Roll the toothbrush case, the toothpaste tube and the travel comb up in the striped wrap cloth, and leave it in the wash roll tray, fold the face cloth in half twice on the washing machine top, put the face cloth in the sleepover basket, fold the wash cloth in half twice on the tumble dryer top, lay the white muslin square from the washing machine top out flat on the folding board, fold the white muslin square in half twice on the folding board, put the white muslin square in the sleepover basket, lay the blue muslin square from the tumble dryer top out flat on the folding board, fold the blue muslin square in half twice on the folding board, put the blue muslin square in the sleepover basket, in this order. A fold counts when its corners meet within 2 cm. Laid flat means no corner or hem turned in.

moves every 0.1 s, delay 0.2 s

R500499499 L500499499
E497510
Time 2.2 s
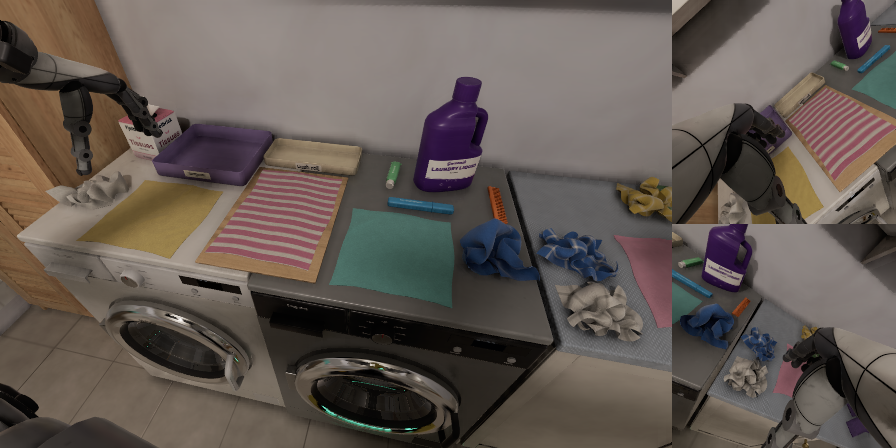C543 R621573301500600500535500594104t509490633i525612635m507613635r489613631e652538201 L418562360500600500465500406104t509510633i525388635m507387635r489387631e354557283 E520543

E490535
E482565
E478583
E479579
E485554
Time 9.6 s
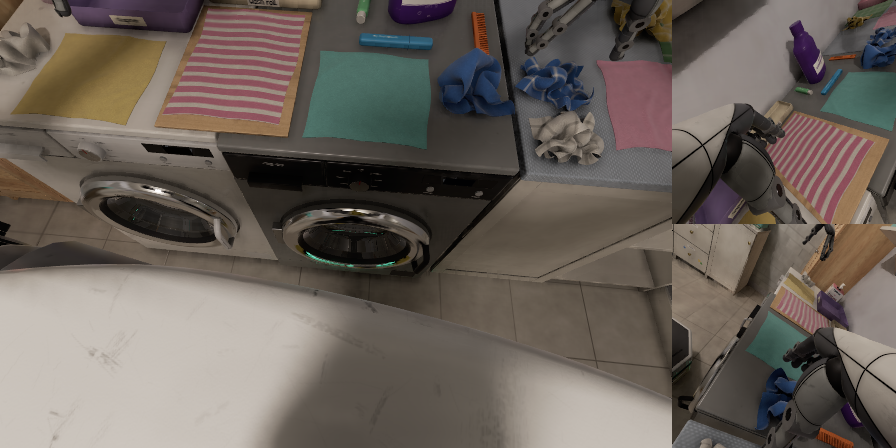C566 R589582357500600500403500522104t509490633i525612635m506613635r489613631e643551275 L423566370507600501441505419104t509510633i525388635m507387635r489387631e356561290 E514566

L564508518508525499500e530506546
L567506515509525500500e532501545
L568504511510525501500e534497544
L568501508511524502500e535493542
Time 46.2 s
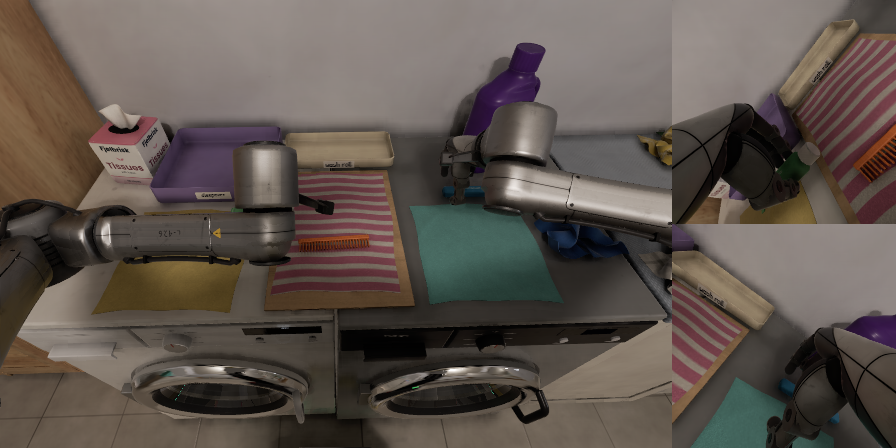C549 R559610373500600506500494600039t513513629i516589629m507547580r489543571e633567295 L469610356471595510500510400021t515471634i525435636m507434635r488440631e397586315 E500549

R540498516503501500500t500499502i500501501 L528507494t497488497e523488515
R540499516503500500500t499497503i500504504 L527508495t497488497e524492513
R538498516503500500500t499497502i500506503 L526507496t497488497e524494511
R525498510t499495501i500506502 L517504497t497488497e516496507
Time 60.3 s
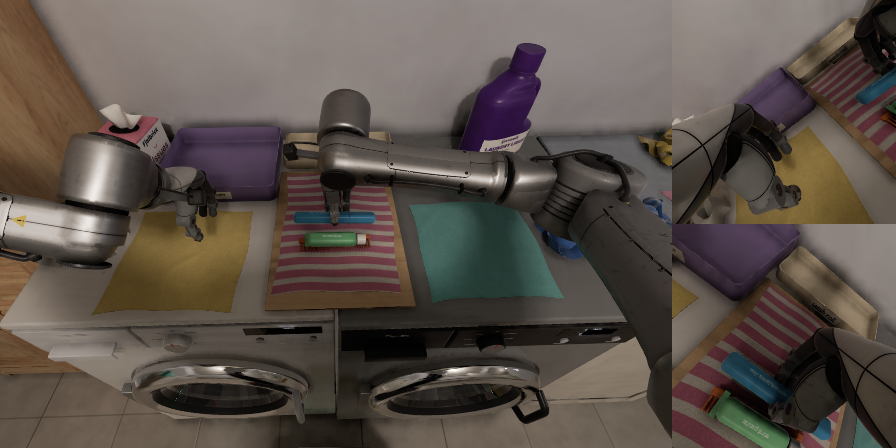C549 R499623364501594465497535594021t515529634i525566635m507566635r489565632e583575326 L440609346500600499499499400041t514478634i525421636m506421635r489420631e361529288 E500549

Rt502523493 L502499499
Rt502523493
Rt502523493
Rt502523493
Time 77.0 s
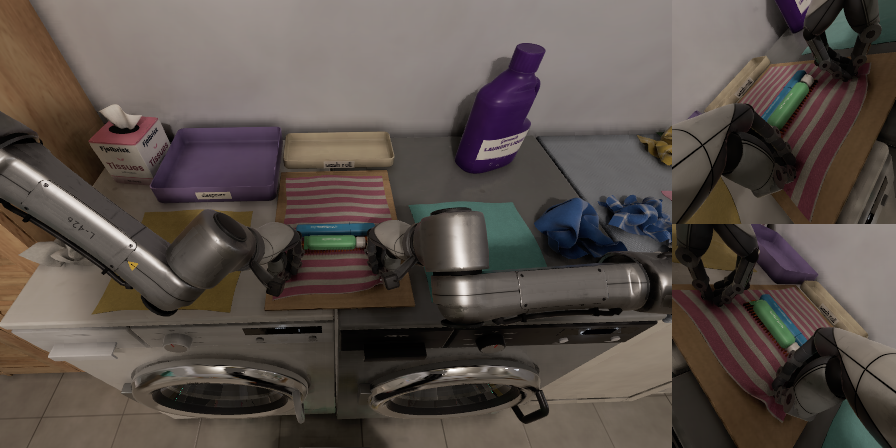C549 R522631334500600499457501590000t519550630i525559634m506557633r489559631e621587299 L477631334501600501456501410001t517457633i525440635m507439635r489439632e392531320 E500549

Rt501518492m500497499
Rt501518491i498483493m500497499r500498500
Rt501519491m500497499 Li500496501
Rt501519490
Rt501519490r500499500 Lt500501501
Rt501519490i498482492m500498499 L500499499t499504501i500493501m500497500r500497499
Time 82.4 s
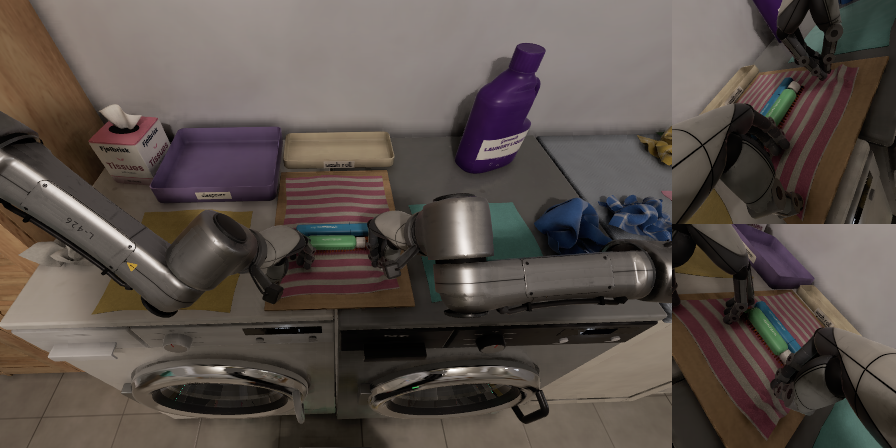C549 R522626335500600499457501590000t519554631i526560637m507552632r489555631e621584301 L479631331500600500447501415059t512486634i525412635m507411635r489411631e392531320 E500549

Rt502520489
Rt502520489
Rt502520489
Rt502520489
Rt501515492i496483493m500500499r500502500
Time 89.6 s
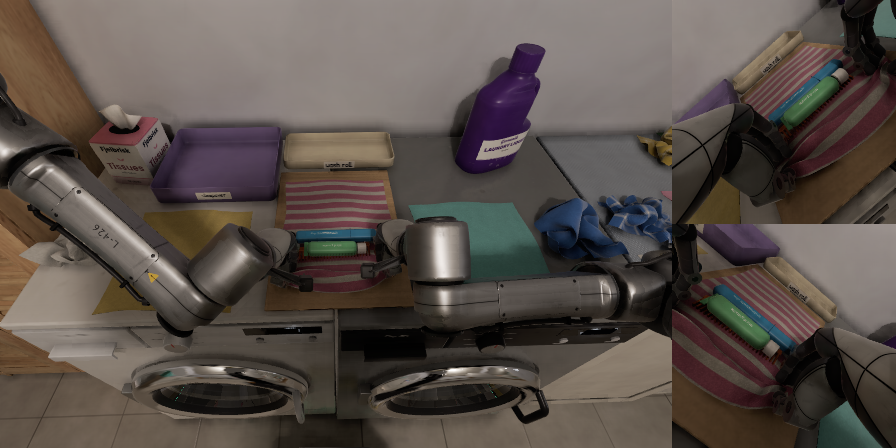C549 R524632337500600502488499599015t518542629i524570633m506576633r489578632e615594300 L476632332501600501488501401018t517459630i524428633m506423634r489421631e398537324 E500549

R501503497t498488503i501506502m500503502r500504500 L499503496t498512502i501495501r500496500
R501504496t498488503i501507502r500504500 Lt498512502i501495501m500497501r500495500
Rt498488502i501506501m500502501 Lt498511502i501495501
Rt498488502i501506501m500502501 L499504498t498510502m500499501
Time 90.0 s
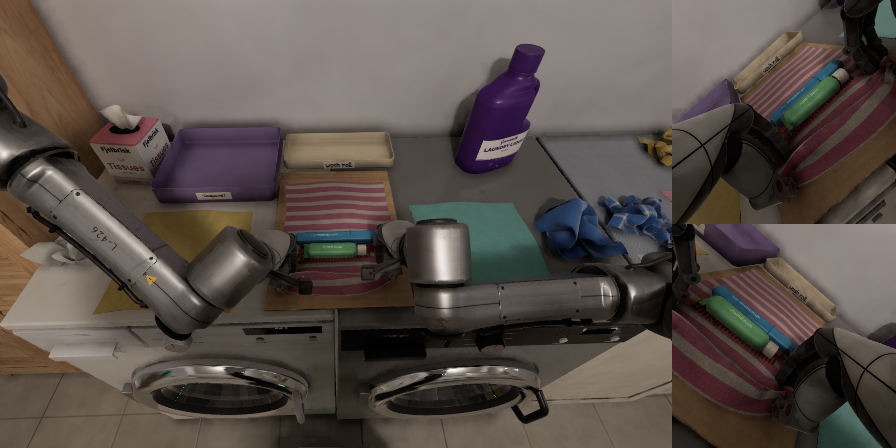C548 R524632337500600502488498599024t516534632i524572634m506575634r489576632e615595300 L476632331501600501488501401028t516468632i524425634m507423634r489424631e398538324 E500549

Rt498488502 Lt498510501i500496501m500499501
Rt498489502i500504501 Lt498511501
Rt498489502 Lt498510501i500497501
Lt499508501
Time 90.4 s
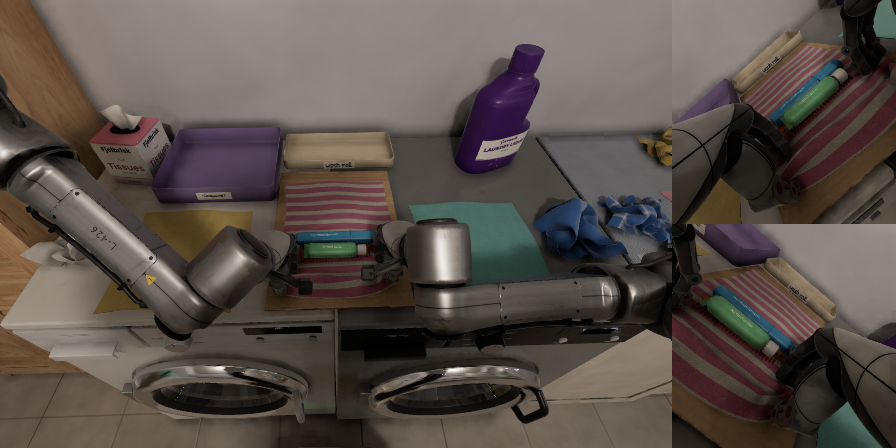C548 R524631337500600502488498599033t515528633i525577635m507577635r489578632e615594300 L476631331501600500488500401036t515474633i525422635m507421635r489420631e398538324 E500549

Rt498490501
Rt499496501i500499500m500499500r500498500 Lt499503501i500499501m500501501r500501500
R501505498t500501500i500497500r500496500 L499504499t500499500i500501500r500503500
Rt501508499i500494499m500497499r500495500 L499503499t501490498i500505499m500503499r500506500
R501504498t501513497i499492498m500495499r500496500 Lt501482496i499510497m500506498r500506500
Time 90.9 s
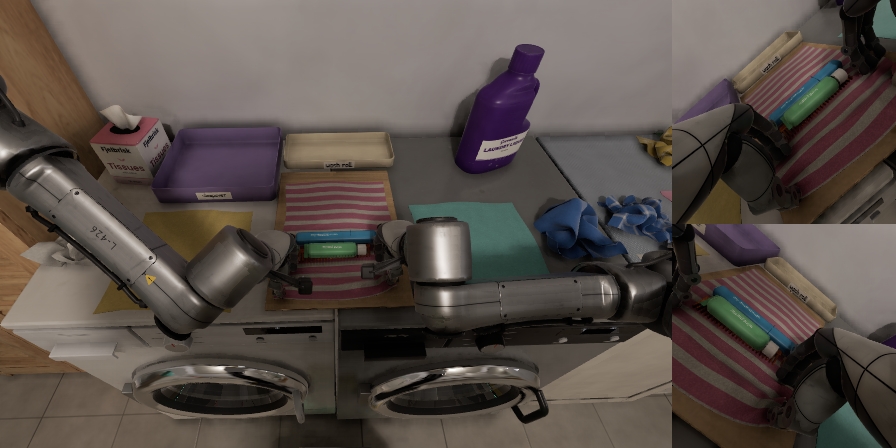C548 R524631337500600501488499599037t514525634i525578636m507578636r489577632e615594301 L476631331501600500488500401041t514479634i525422636m507421635r489421631e398538325 E500549

Rt501514497i499492498r500497500 Lt501481496i499510498
R500502499t501515496i499492498m500495499r500497500 Lt500486497i499508498m500505499r500503500
R500502498t500508498 Lt499493499i500505500m500504500r500503500
Rt499502500i500498500r500497500 L499502498t498500501i500502501r500504500
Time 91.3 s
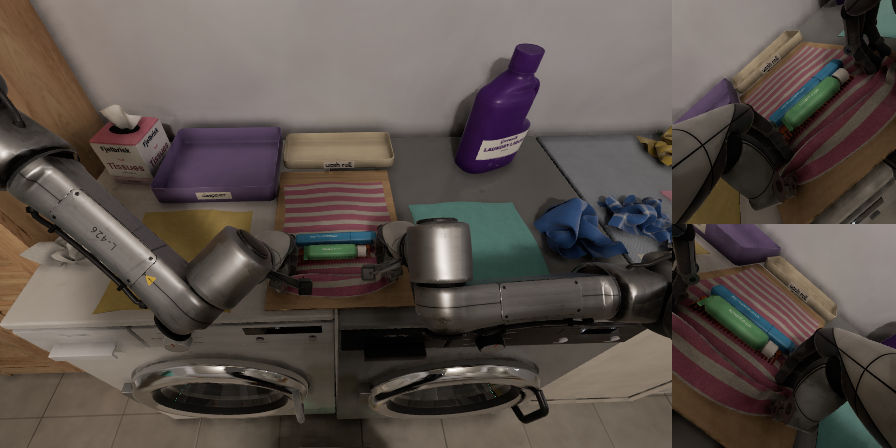C549 R525631336500600501488499599020t516536632i524570634m507573634r489572632e615594300 L476632331501600500488500401019t517463631i524430633m507426634r489427631e398538324 E500549

R500502498t498496502i501501501m500499501r500497500 L499502498t498505502m500502501r500504500
R500503499t498494502i501502501 L499503498t498506502r500504500
Rt498494502r500498500 Lt498505502i501499501r500503500
R501504498i500503501r500498500 Lt499504502m500501501r500503500
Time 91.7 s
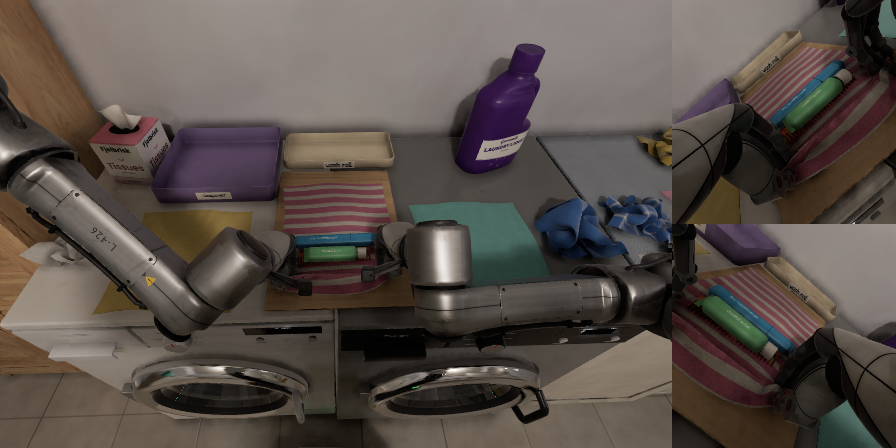C549 R524632336500600502488499599011t517541631i524566633m507570634r489568632e615595300 L476632331501600501488501401012t517460631i524434634m507430634r489431631e398538324 E500549

Rt499495501 Lt499504501
Rt499494502r500501500 Lt499505501i500498501m500500501r500499500
Rt499493502i501503501m500501501r500504500 Lt499507501i500496501m500498501r500495500
Rt498492502i501504501r500505500 Lt499507501i500494501m500497501r500492500
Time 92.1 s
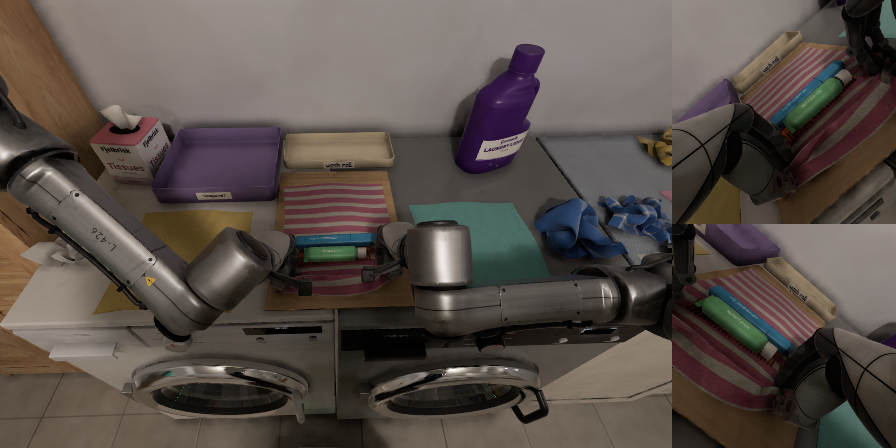C548 R525632336500600502488498599013t517539632i524567634m507570634r489566632e615595300 L476632331501600501488501401015t516463633i525434634m507431635r489435631e398538324 E500549

R500504498t498491502r500504500 Lt499507501i500493501m500497501
Rt498490502i500504501 L499503499t499507501i501493501m500496501
R500503499t499494502r500499500 Lt499505502i501496501m500498501r500501500
Rt499497501i500502501r500497500 Lt499503501i501497501r500501500
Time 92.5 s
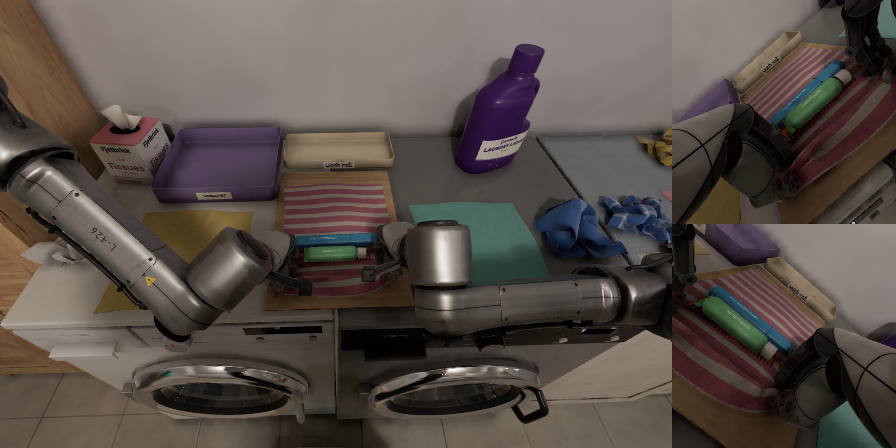C548 R525631336500600502488498599017t516537633i525568634m507570634r489570632e615595300 L476631331501600501488501401020t516467633i524431635m507430635r489428631e398538324 E500549

R501504498t500504499i500498500m499499500r500496500 L499503499t500497500i500501500m500501500r500504500
Rt500510497i500494498m499497499r500497500 Lt500492498i499504499m500503499r500505500
R501503498t501514496i499492498m500496499 Lt501491498i499505499
Rt500512496i499494498m500496499r500499500 Lt501485496i499507498m499505499
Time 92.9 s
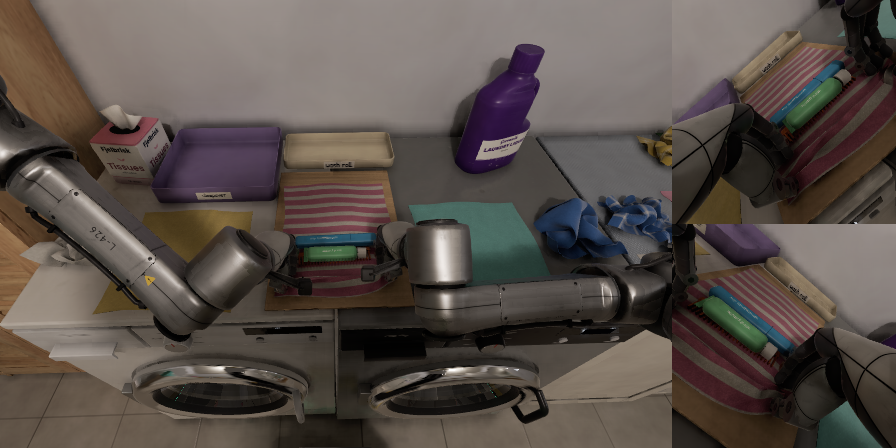C548 R524631336500600501488499599018t516536633i524569635m507571635r489568632e615595300 L476631331501600500488500401024t515469634i525429635m507428635r489429631e398538324 E500549

R500502498t500508497i499495499m500497500r500498500 L499502499t501487496i499508498m499504499r500502500
R500503498t499506498m500497500 L499502498t500489496i500507498m500504499
Rt499506498i500496499 L499502498t499494498i500505499m500503500r500502500
R501503497t499507498i500495499m500497500r500498500 L499502498t499496499m500503500r500502500
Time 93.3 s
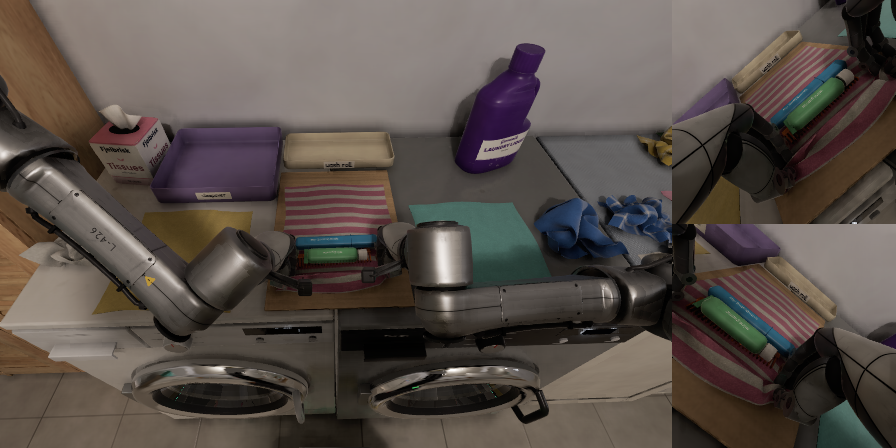C549 R525632335500600502488498599002t518547630i524563633m506567633r489566632e615595299 L476632330501600500488500401004t518455630i524436633m506433634r489434631e398538324 E500549

Rt499507498 L499503498t499497499
R500504498t500507498m500496500 Lt499499500i500503500r500502500
Rt500508497i499494498r500498500 Lt499498500m500502500
Rt500508497 Lt499496499i499504499m500503500r499502500
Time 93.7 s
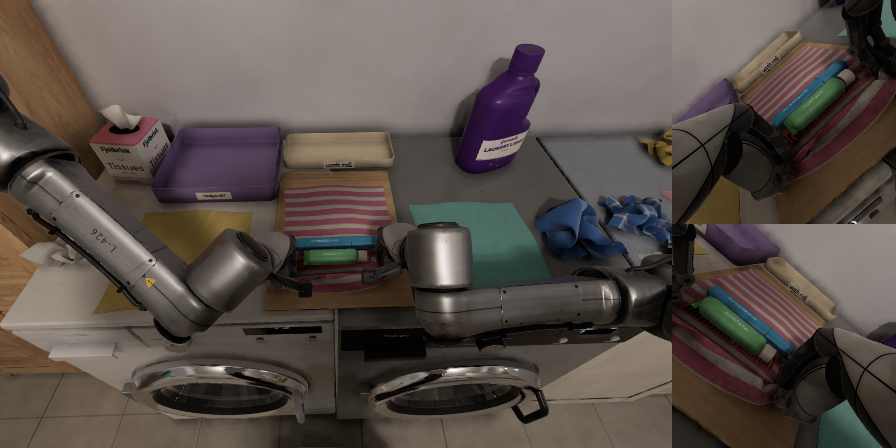C549 R525632335500600502488498599001t518547631i524563634m507566634r489564632e615595299 L476632330501600501488501401000t518453630i524438633m506435634r489436631e398538324 E500549

R501504498t500508497i499493498m499496499 Lt500493498i499505499m500503500
Rt500508497 Lt500492497i499506498m500504499r500502500
R501503497t500508497 Lt500492497i499507498
Rt500509497m500496499 Lt500491497r500502500
Rt500509497 L498504498t500491497m500503499
R500504498t500509497r500499500 Lt500491497
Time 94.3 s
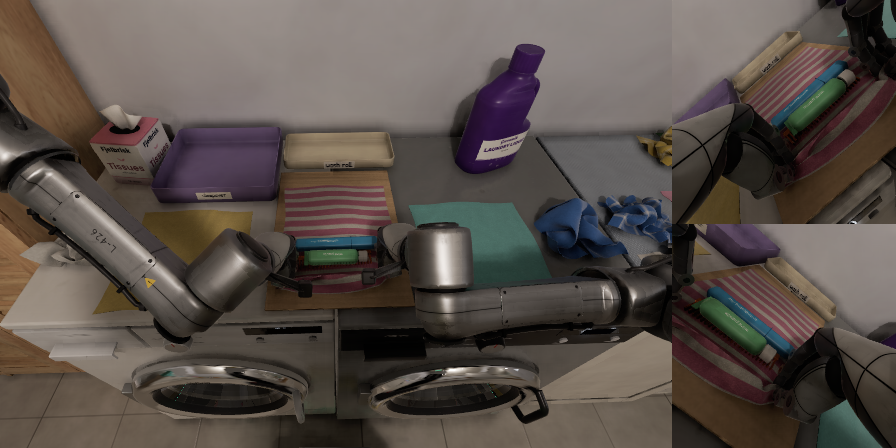C548 R525632335500600502488498599001t518547631i524562634m506565634r489562632e615595299 L476632330501600501488501401000t518453631i524438634m506438634r489439631e398538324 E500549

Rt500509496m500495499 L499503498t500491496i499508497r500501500
Rt500509496 Lt500491496m500503499
Rt500509496i500492498 Lt500491496
R500503498t500509496 Lt500491496
Rt500510497 Lt500491496
Rt500510496r500499500 Lt500491496
Rt500511496m499495499 Lt500491496
Rt500511495i499492497 Lt500491496
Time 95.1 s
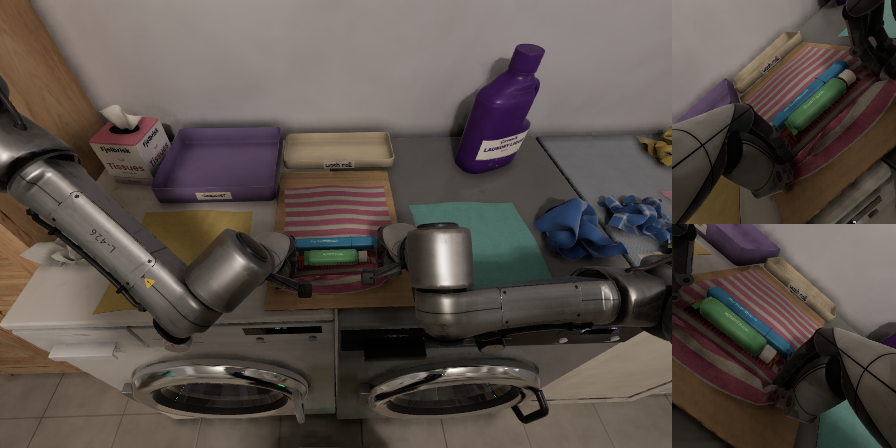C548 R525631335500600502488498599000t518546632i524562634m507565634r489561632e615595299 L476632330501600501488501401000t518452631i524438634m507439634r488441631e398538324 E500549

Rt500511495 Lt500491496
Rt500511496 Lt500491496
R501501499498501500500t500511496 L498500500498501501500t500491496
R501497499496501499500t500511496 L498495501496501501500t500491496
R500494499495500499500t500511495m500494498r500499500 L499491503496500501500t500491497i499508498
R500492500495500500500t500512495 L500488503496500501500t500491497
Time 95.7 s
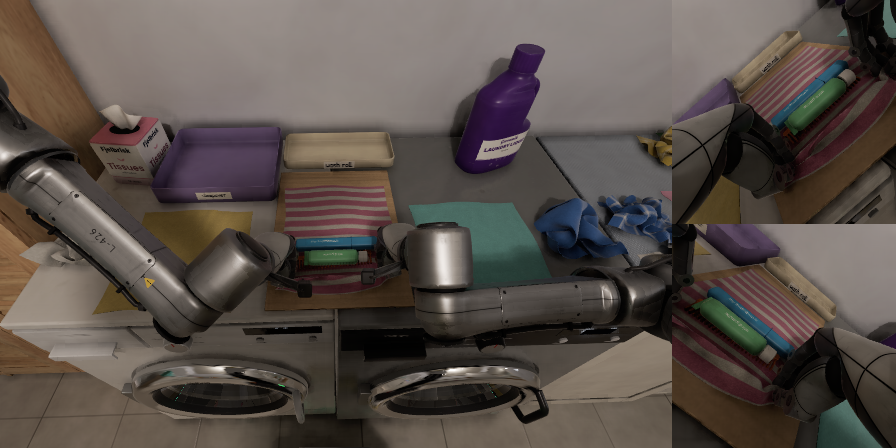C549 R524631335500600501488499599000t518546632i525562634m506564635r489560632e615595300 L476631330500600500487500401000t518452631i524438634m507439634r488441631e398538324 E500549

R500491500496500500500t500512495 L500488503496500501500t500490496i499509497m500502499
R500491501496500499500t500512495 L500488504496500501500t500490496m500503499r500501500
R500492501496500499500t500512495 L500489504496501501500t500490496
R500492503495501499500t500512495 L500490505496501501500t500490496
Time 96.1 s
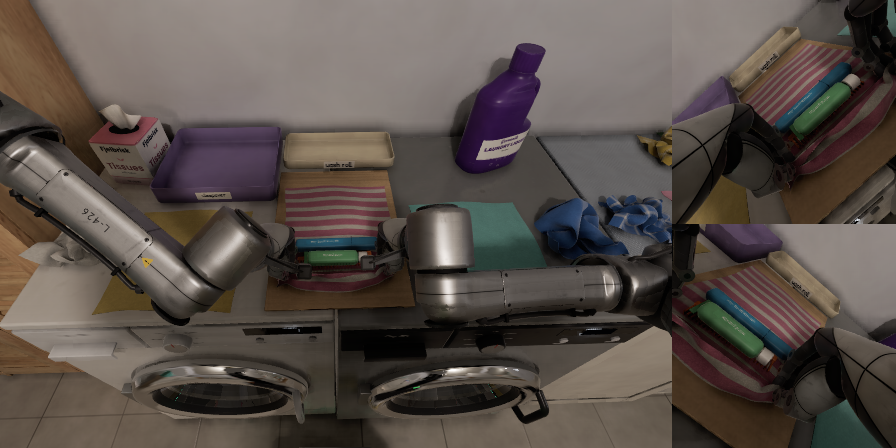C549 R525629335501600494489506599000t518546632i525562634m506564635r489559632e614592302 L475627331499600493487493401000t518452631i524439635m507440633r488441631e397531322 E500549

R500492503495501499500t500512495 L500490506496500501500t500490496
R500492503496500500500t500512495 L500490506496500500500t500490496i499509497e503482496
R500493503496500500500t500512495 L500490506496500500500t500490496e503482496
R500492503496500499500t500512495 L500490505496500501500t500490496
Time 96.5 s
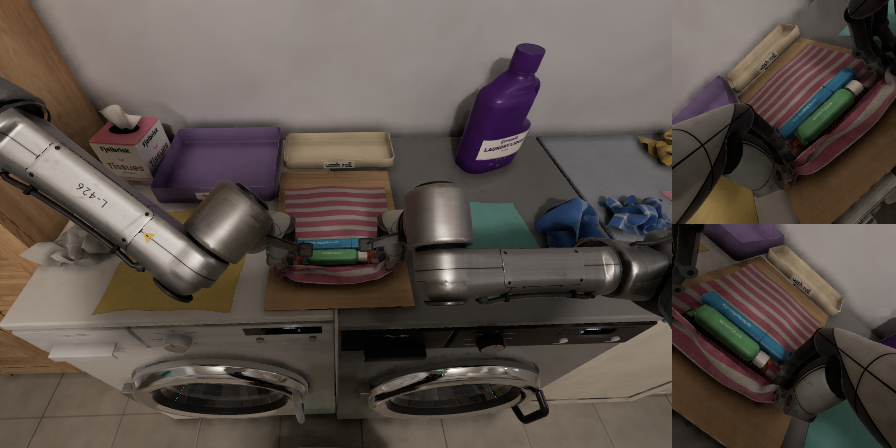C549 R525626336502599487490513599000t518546632i525562634m506564635r489559632e613589305 L476624333498599487487487402000t518452631i524439634m507440634r488442631e397525321 E500549

R500492504496500499500t500512495 L500490506496500501500t500489496
R500493505496500500500t500512495 L500490507496500500500t500489496r500501500
R500493505496500500500t500512495 L500492507496500500500t500489496i498509497
R500494505496500499500t500512495 L500493508496500501500t500489495m499504499
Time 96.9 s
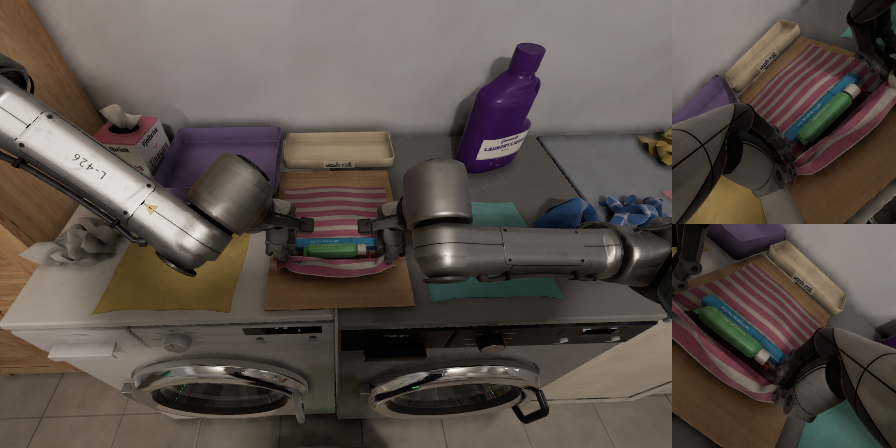C549 R525622337503598481489519598000t518546632i525562634m506564635r489559632e612586307 L476619336497598481487481403000t518452631i525439635m507440634r488442631e398517319 E500549

R500495506496500499500t500512495 L500494509496500501500t500489495i498510496
R500495507496500500500t500512495 L500493510496500501500t500489495
R500495507496500500500t501512495 L500494510496500501500t500489495r500501500
R500495506496500500500t501512495 L500494509496500500500t500489496
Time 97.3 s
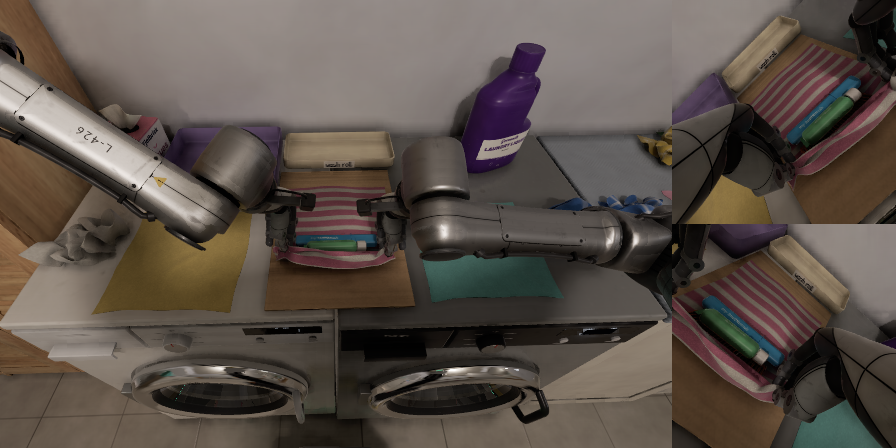C549 R525620340503597475490525596000t518546632i525562634m506564635r489559632e612583309 L476616340496597475487475404000t518452632i524439635m506441634r488443631e399512318 E500549

Rt501512495 L500496505t500489496
R500498500t501512495 L500497501t500488496
Rt501512495 Lt500488495
Rt501512495 Lt500489495i499511496
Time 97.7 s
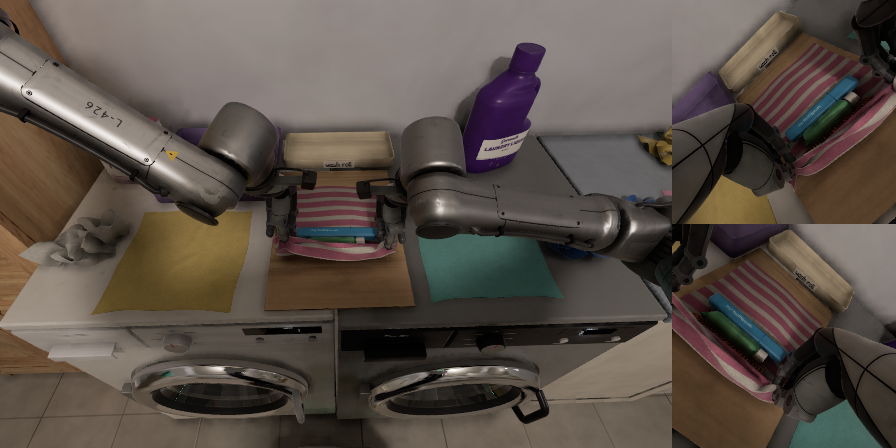C549 R525619342503595470490530595000t518546632i525562634m506564635r489559632e611581311 L476615343496595470487469406000t518452632i524439635m506441634r489444631e401509318 E500549

R500499499t501512495 Lt500489495m500504499
Rt501512495 Lt500489495
Rt501512495 Lt501488495
Rt501512495 Lt501488495
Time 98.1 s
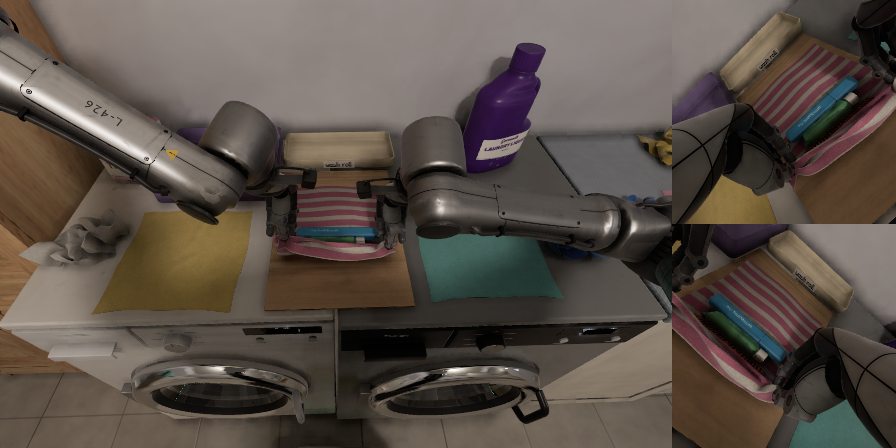C549 R525618342503595470490530595000t518546632i525562634m506564635r489559632e611581311 L476614343496595470487470406000t518452632i525439635m506441634r489444631e401509318 E500549

Rt501512495 Lt501488495
R500497502499500499500t501512495 L499498502498500501500t501488495
R500495506497500499500t501512495 L500496507496499501500t501488495
R500493508496500499500t501512495 L500494509495499501500t501488495e510490501
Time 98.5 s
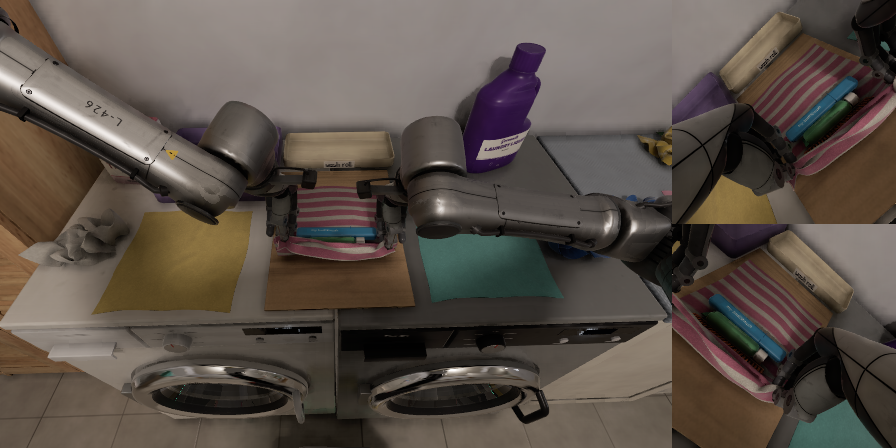C549 R525618342503595470490530595000t518546632i525562634m506564635r489559632e611581311 L476614343496595470487469406000t518452632i526439635m506442634r489444631e401509318 E500549

R500493508496499499500t501512495 L500494509495500500500t501488495e510490500
R500493507497499499500t501512495 L500493509496500500500t501488495e510494501
R500492507497500500500t501512495 L500494509496499501500t501488495e509495502
R500493508496500500500t501512495 L500496510496499501500t501488495
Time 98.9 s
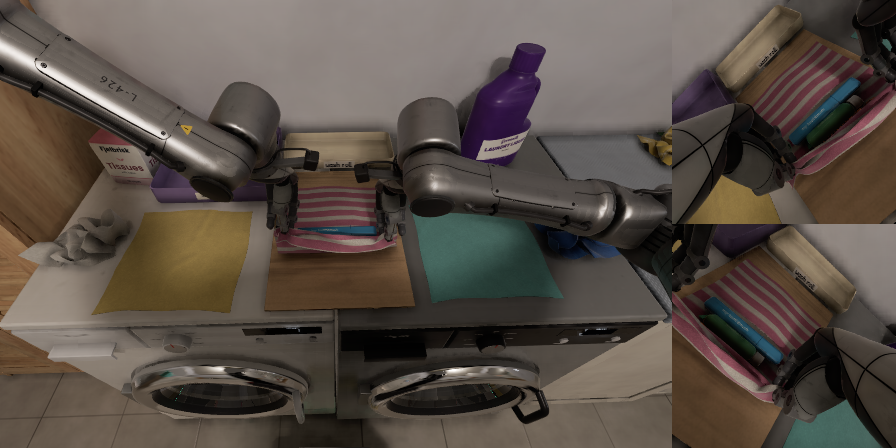C549 R525616346505593465489536593000t518546632i525562634m506564635r489559632e609578313 L476612347495593463488462408000t518452632i526439635m506442634r489444631e404505317 E500549

R500494508496500500500t501512495 L501499510496500501500t501488495
R499497508496500499500t501512495 L500502510496500501500t501488495
R499501509496500499500t501512495 L500503510496500500500t501488495
R500503509496500499500t501512495 L500504509497500500500t501488495
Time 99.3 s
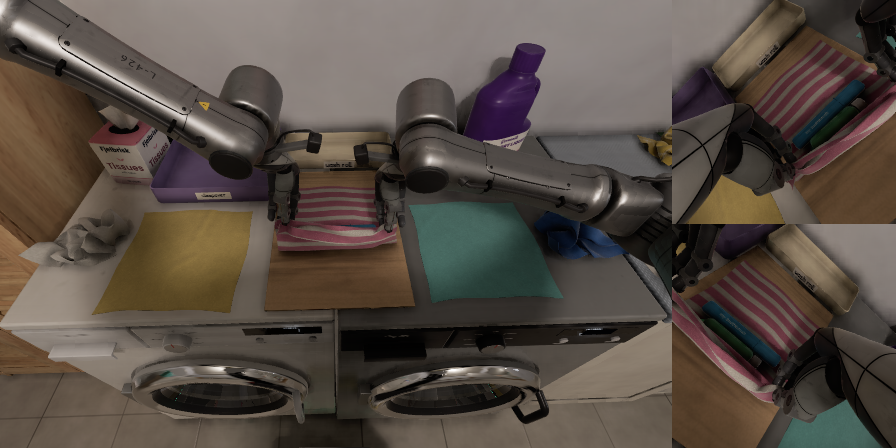C549 R525614349505591459489541591000t518546632i525562634m506564635r489559632e607576315 L476612351494590457489456411000t518452632i526439635m506442634r489444631e407504318 E500549

R500503509496500500500t501512495 L500504509497500501500t501488495
R500502509496500500500t501512495 L499503509497500501500t501488495
R500502509496500499500t501512495 L499503510496500500500t501488495
R500503509496500499500t501512495 L500504510496500500500t501488495
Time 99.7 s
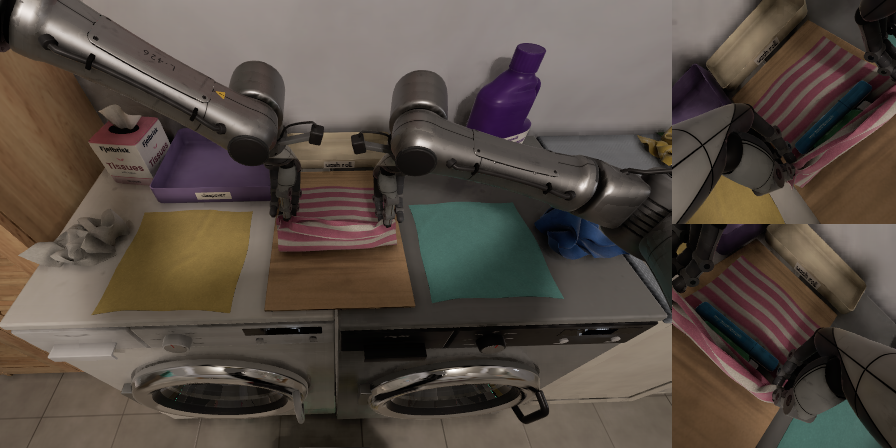C549 R525615353506588453490547588000t518546632i525562634m506563635r489559632e605575317 L476613356494587452489452413000t518452632i526439635m506442634r489444631e410506320 E500549

R500503510497500500500t501512495 L500504510496500501500t501488495e511508507
R500504509497500500500t501512495 L500505509497500501500t501488495
R500505508496500499500t501512495 L500506507497500501500t501488495
R499506507496500499500t501512495 L499507506497500501500t501488495
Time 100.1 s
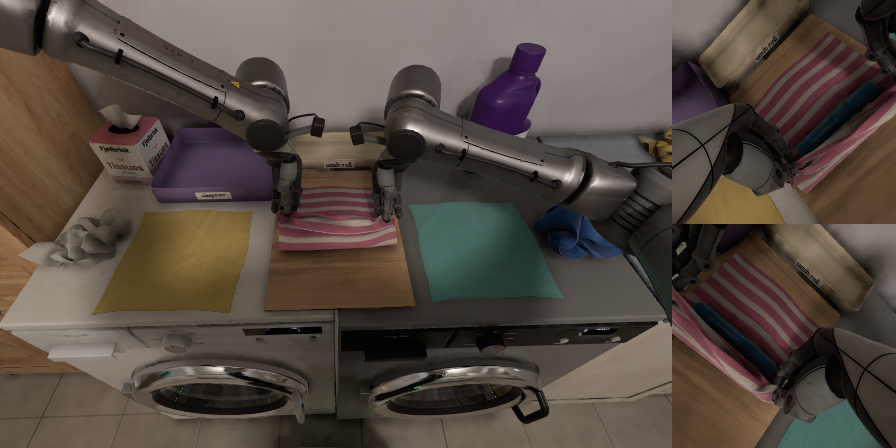C549 R525616357507585448490552585000t518546632i525562634m506563635r489559632e602574318 L476615360493584446490446416000t518452632i526439635m506442634r489444631e413509323 E500549

R499506507496500500500t501512495 L499507507496500500500t501488495
R500506507497500500500t501512495 L500508507496500500500t501488495
R500506507497500499500t501512495 L500508507496500501500t501488495
R500507506496500499500t501512495 L500507507497500501500t501488495
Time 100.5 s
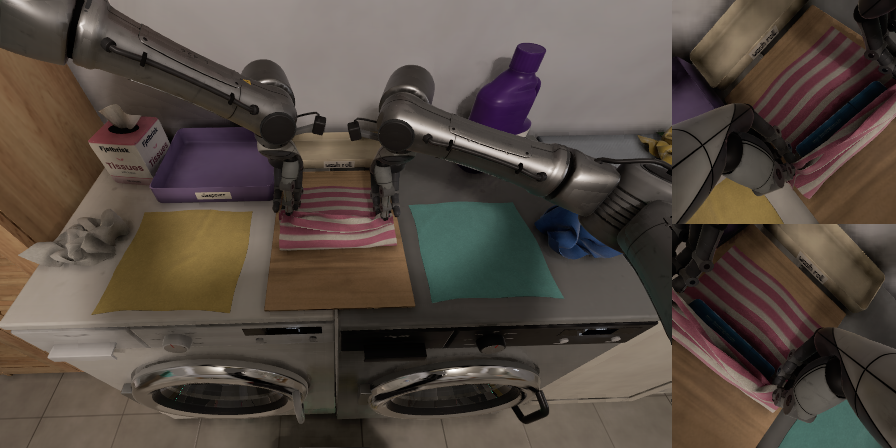C549 R525619361507582443490558581000t518546632i525562634m506563635r489559632e599575320 L476618363493581442490441420000t518452632i526439635m506442634r489444631e415513325 E500549

R500506506496500500500t501512495 L500507506497500500500t501488495
R500504504498500500500t501512495 L500504504498500500500t501488495
Rt501512495 Lt501488495
Rt501512495 Lt501488495
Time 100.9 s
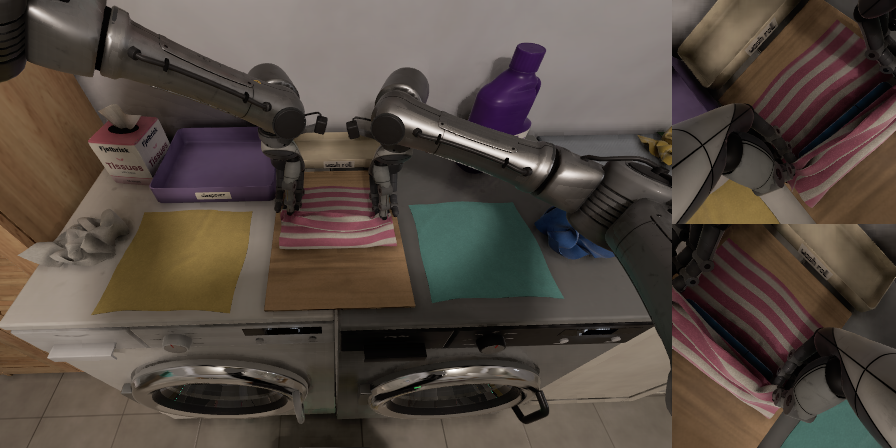C549 R525622363508578438491563577000t518546632i525562634m506563635r489559632e595575321 L476622366493578437491437423000t518452632i526439635m506442634r489444631e418519327 E500549

Rt501512495 L499499498t501488495
Rt501512495 Lt501488495
Rt501512495 Lt501488495
Rt501512495 Lt501488495
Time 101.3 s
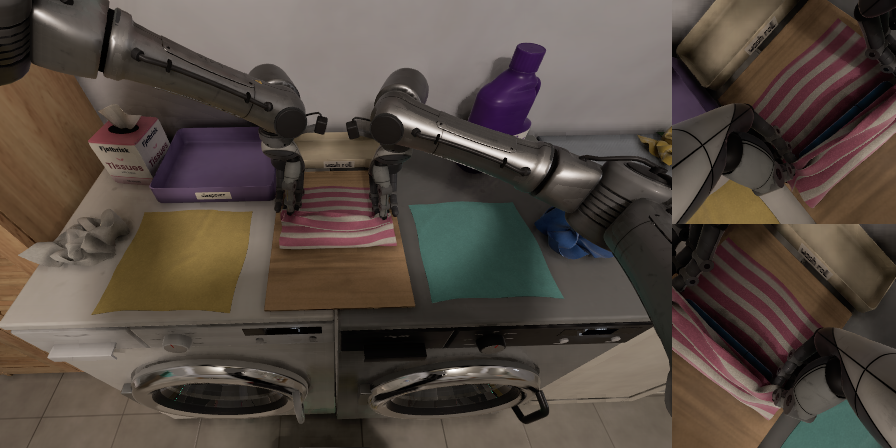C549 R525622364508578438491562578000t518546632i525562634m506563635r489559632e595575322 L476622366492578437491437423000t518452632i526439635m506442634r489444631e418519328 E500549

Rt501512495 Lt501488495
Rt501512495 Lt501488495
Rt501512495 L499499499t501488495
Rt501512495 Lt501488495
Rt501512495 Lt501488495
Rt501512495 Lt501488495
R500499500t501512495 Lt501488495
R500499502t501512495 L500499501t501488495
R500499503t501512495 L500499503t500492497i498508498m500502499
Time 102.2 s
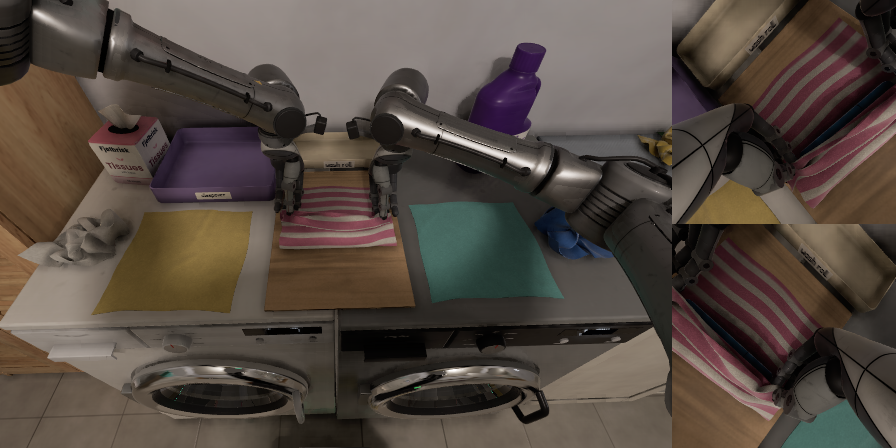C549 R525622364508578438491562578000t518546632i525562634m506563635r489559632e595575321 L476622366492578437491437423000t518452632i526439635m506442635r489444631e418519328 E500549

R500499503t501512495 L500500503t500494498i498507498
R500499503t500511496 L500499502t500495498i498506498m500501499
R500498503t500505499i499495499m500497499r500502500 L500498502t499500500i499502499m500499500r500497500
R500497503t498494501i500502500m500501500r500506500 L500497502t499506502i500499500m500497501r500494500
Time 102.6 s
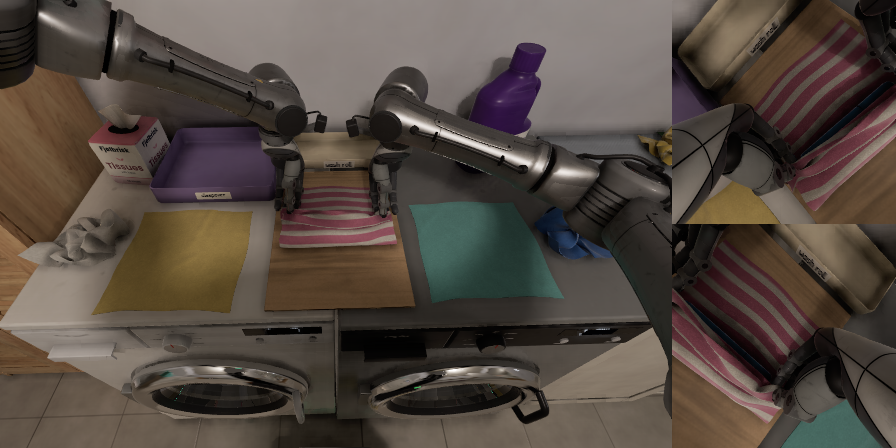C549 R525622365508578438491562578000t518546632i525562634m506563635r489559632e594575322 L476622368492578437491437423000t518453632i525440635m506442634r489444631e418520328 E500549

R500497502t498487502i500507501m500505500r500508500 L500498502t498512502i500494500m500492501r500492500
R500497502t498489502i500504501m500503501r500505500 L500498501t498509502i500497501m500496501r500495500
R500498502t498491502i500506501m500505501r500505500 L500498501t499508500i500495500m500495500r500494500
R500498502t499497500i500502500m500502500 L500497501t500502500i500499500m500499500r500498500
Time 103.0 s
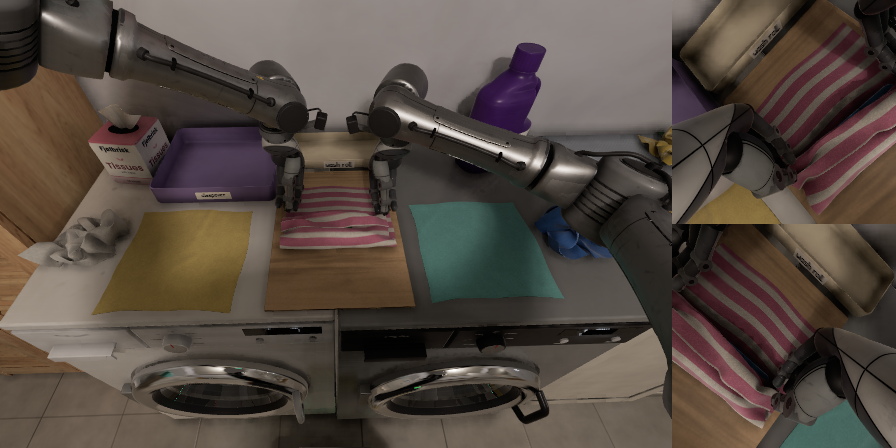C549 R525622367508578438491562578012t517538633i525566635m506566635r489566632e593574322 L476621369492578437491437423008t517461634i525436635m506436635r488437631e419520328 E500549

R500498501t499495500i500505500m500505500r500506500 L500497501t499504500i500496500m500496500r500495500
R500498501t499493500i500507500m500507500r500508500 L500498501t499506500i500493500m500493500r500493500
Rt498491500i500509500m500509500r500509500 Lt499509500i500490500m500490500r500490500
Lt498510500i500490500m500490500r500490500
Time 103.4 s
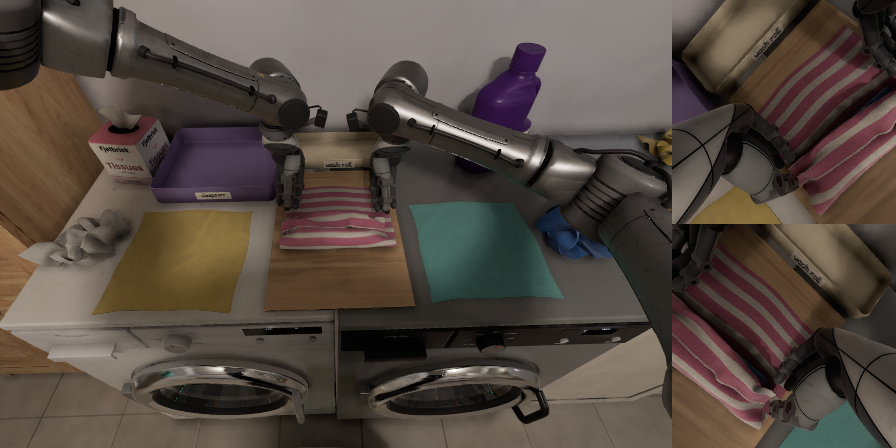C549 R525621368508578438491562578024t515531634i525570636m506571635r489571632e593574323 L476621370492578437491437423017t516466634i525433636m506433635r488432631e419521328 E500549

hold
hold
hold
R500493498e499493502 L499493498t500499500i500501500m500501500r500501500e503498500
